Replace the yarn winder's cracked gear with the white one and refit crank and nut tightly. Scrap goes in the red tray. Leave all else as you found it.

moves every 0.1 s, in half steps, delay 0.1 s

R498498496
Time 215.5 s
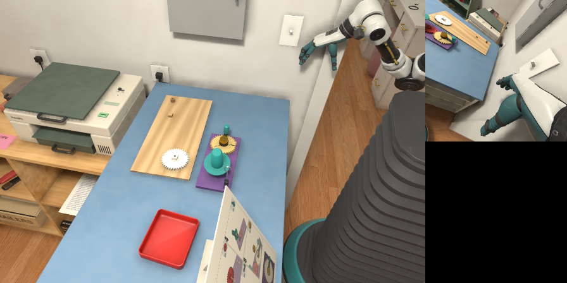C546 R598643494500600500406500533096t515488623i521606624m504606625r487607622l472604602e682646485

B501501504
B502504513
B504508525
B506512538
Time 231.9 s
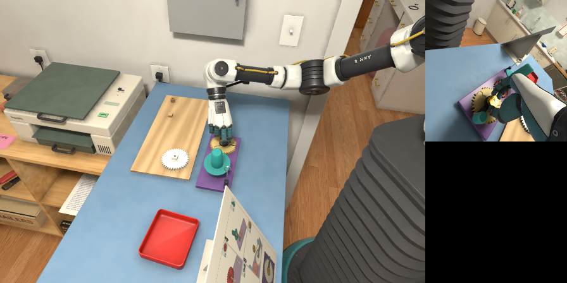C546 R513681435501600496519496402021t515529624i523566625m506565625r490543556l478542551e583630452

Rm500498499
R502496497t500507498
hold
hold
R502494497500512500500t500505499i499498500
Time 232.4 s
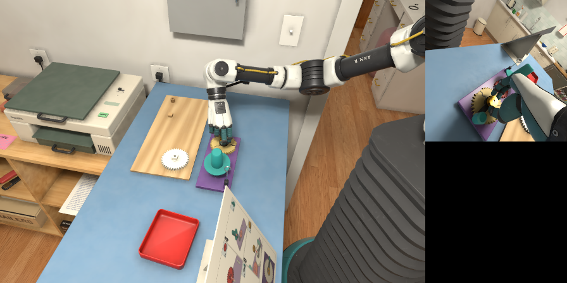C546 R513681434501600496519496402022t514528624i524566625m506565624r490543556l478542551e583631452

R501492498502530501500t500501500i500499500m500499500
R503486500502560501500t500499500i500501500m500502500
R504482501500588500500t500497500i500503500m500504500
R507480500500596500500
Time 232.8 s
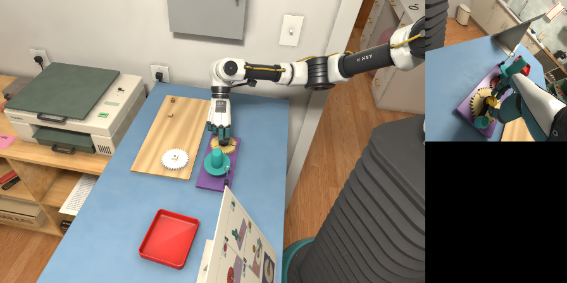C546 R512680434500600497490497401024t514527624i524567625m506566624r490543556l478542551e589631458

R506486499499590502500t500497500r500499501l500499501
R504490498499584502500t501498500m500502500r500499502l500500503
R502496497499582502500i500501500m500501501r500498506l501498505
R501496496499582502500m500501501r500499504l501499503
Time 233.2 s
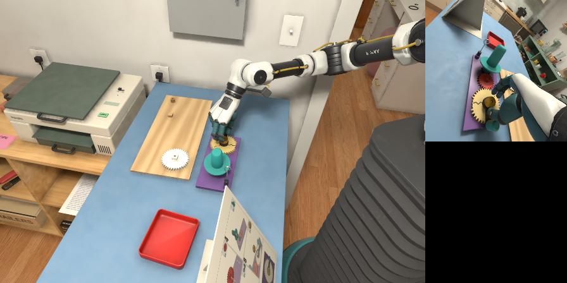C546 R513678435498600498434497425030t515524624i524569625m506569624r490542557l478541553e605626473

R502498494499582502500r500497504l501498505
R502498497500586500500r500498503
R502498497500594500500r500499503l500499504
R501498498502600501500
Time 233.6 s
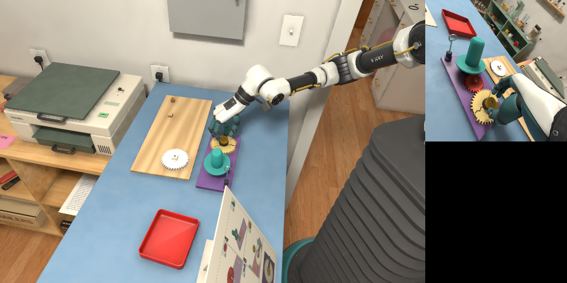C546 R514678434497600498404497473031t515524624i524570625m506570625r490539563l479539558e613633470

R500498497503610500500r500501502
R500500497501616498500
R501504496501622498500
R502510494502610497500r500500501
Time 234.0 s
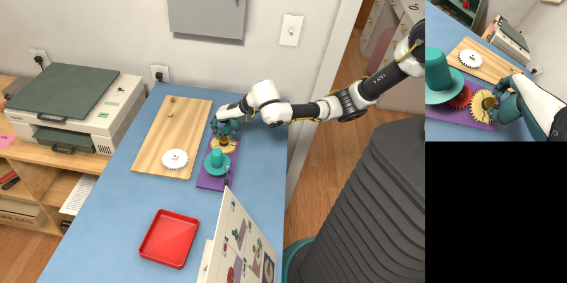C546 R513677434496600500407496538031t515524624i524570625m506570625r490540565l478539560e614651445

R500516493502586497500
R501516496502556497500
R504510498502528497500
R504502498
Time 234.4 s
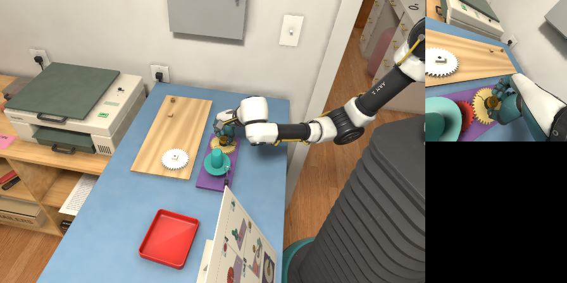C546 R513681434498600502448497585031t515524624i524570625m506570625r490540566l478539560e605654423

hold
hold
R501498498500498500500t500504500i500490500m500495500
R501498498500496500500
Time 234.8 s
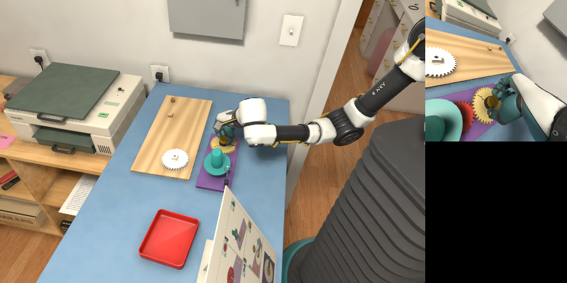C546 R514681434498600503449497586031t515524624i524570625m506570625r490540566l478539560e604654422

R503498500500494500500t500504500i500495500m500495500
R504498498500492500500t500504501i499502500m500494500
R502496497500488500500t500502499i499496499m500498499
R502496497500484500500t500507498i499492498m500497498r500501498l501501498
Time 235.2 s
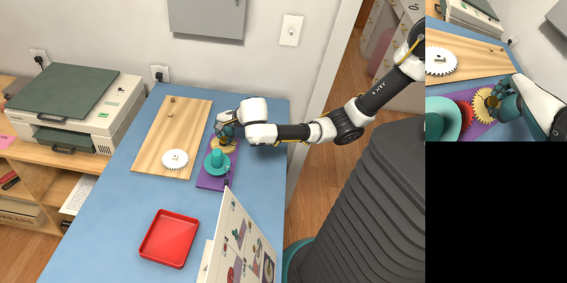C546 R513681434498600503445497584024t515527625i524567626m506565626r490540566l478539560e605654423

R501498498500468500500t501511496i499489497m500495497r500500497
R501496498500448500500m500494497l501501497
R503496500499420502500t501509498i498492498m500495498r500500497
R503496500499396502500t500506499i498493499m500497499r500500497l500500498
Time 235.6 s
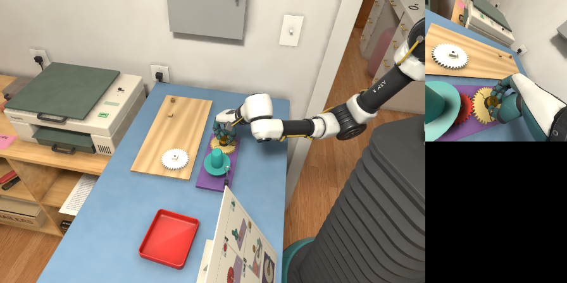C546 R513681434498600502425497566021t515528624i525564625m506565625r490540563l479540557e609655428

R503496500499386502500t501507498m500497499r500500497l500500498
R501496498500386500500t500509498i499492498m500496499r500500497l500500498
R501496498500394500500t500511497i499491497m500495498l500501498
R501496498499402502500r500501497l500501498
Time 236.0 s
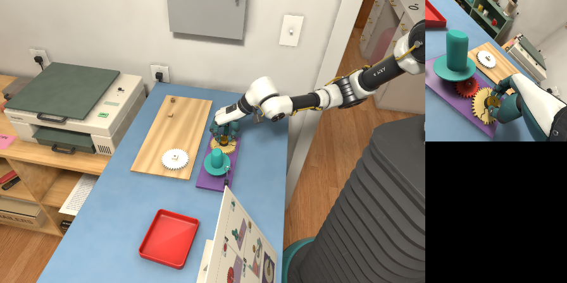C546 R513681434497600500400497495022t515528624i524565626m506565625r490540560l479540555e616645455

R501496498497410500500l500501498
R500496500498414499500l500501498
R500498500500416500500
R500498500500418500500t502511498r499501499l500501498
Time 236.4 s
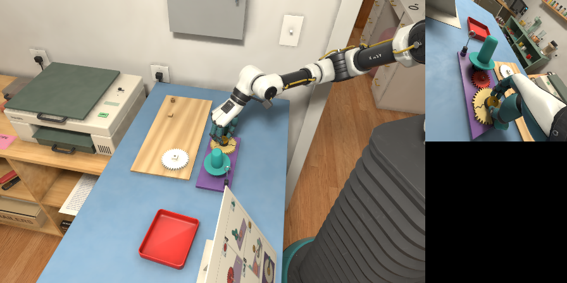C546 R513681434498600498422497437021t514528624i524564626m506565625r490541557l478541552e611630471

R500496500498416499500
R500496500498412499500
R500498500500404500500r500502499
R498498499500396500500
